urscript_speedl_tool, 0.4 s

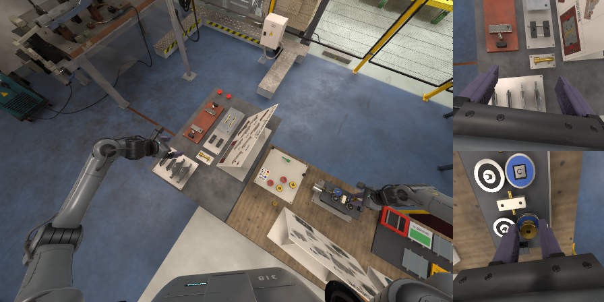R 680 832 48, 0 100 0, 48 0 88, 34. L -256 682 290, 38 83 40, 69 3 -72, 94. Camera 931, 0 93 36, 100 0 0

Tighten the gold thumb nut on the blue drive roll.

speedl(in_tool([0.000, 0.000, 0.000, 0.00, 0.00, 0.00]), a=5) # right
rq_move(248) # right
speedl(in_tool([0.000, 0.000, 0.000, 0.00, 0.00, 0.00]), a=5) # left
rq_move(0) # left
